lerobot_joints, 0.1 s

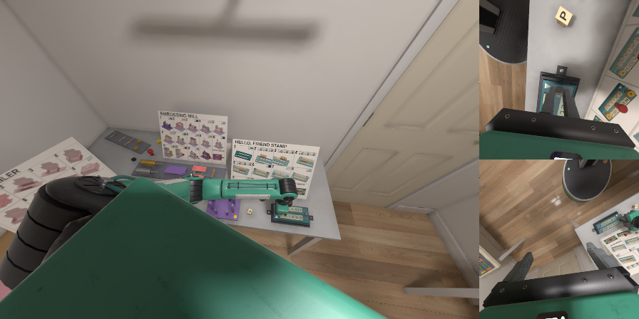R joints 48 77 -24 127 -83 114 -134, 406 -412 494, 0 0 -100, 0 100 0, 110. L joints 32 16 -66 92 35 -91 -6, 467 14 58, 1 0 -100, 93 36 0, 17. Torso joints 841. Base. Head 29 52. Camera 121 34 825, 54 30 -78, 48 -88 0
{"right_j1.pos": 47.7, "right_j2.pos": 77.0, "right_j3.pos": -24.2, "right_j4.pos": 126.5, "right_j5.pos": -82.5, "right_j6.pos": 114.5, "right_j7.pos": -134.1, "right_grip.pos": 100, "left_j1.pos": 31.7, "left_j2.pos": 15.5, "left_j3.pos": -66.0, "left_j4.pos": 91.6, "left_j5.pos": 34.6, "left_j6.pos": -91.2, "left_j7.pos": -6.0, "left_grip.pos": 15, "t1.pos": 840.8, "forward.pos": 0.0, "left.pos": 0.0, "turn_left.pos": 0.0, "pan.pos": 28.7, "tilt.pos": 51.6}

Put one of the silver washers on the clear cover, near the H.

{"right_j1.pos": 47.6, "right_j2.pos": 77.0, "right_j3.pos": -24.2, "right_j4.pos": 126.5, "right_j5.pos": -82.5, "right_j6.pos": 114.5, "right_j7.pos": -134.1, "right_grip.pos": 100, "left_j1.pos": 31.6, "left_j2.pos": 15.4, "left_j3.pos": -66.0, "left_j4.pos": 91.4, "left_j5.pos": 34.5, "left_j6.pos": -91.0, "left_j7.pos": -6.1, "left_grip.pos": 0, "t1.pos": 840.8, "forward.pos": -0.1, "left.pos": -0.2, "turn_left.pos": 0.0, "pan.pos": 28.7, "tilt.pos": 51.6}
